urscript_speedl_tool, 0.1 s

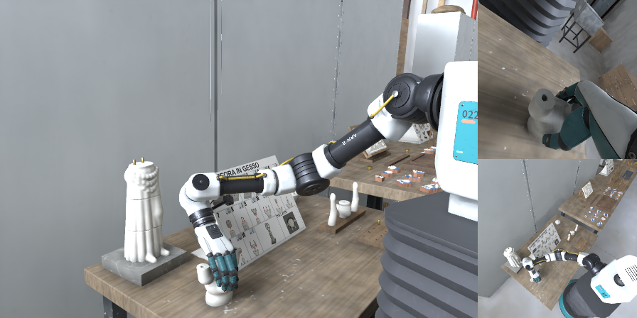R -35 520 906, 2 100 -4, 61 -5 -79, 73, tips 15 7 125, 21 93 128, 4 97 125, -13 93 122, -27 94 108. Base. Camera 585, 0 22 97, 100 -1 0

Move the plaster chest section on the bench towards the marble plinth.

speedl(in_tool([0.001, -0.001, -0.007, 0.00, 0.00, 0.00]), a=5)
rq_move(50)
set_thumb([0.000, -0.020, -0.001])
set_index([0.000, 0.012, -0.001])
set_middle([0.001, 0.019, 0.000])
set_ring([0.000, 0.018, 0.000])
set_little([-0.001, 0.020, -0.011])
set_base([0.000, 0.000, 0.00])
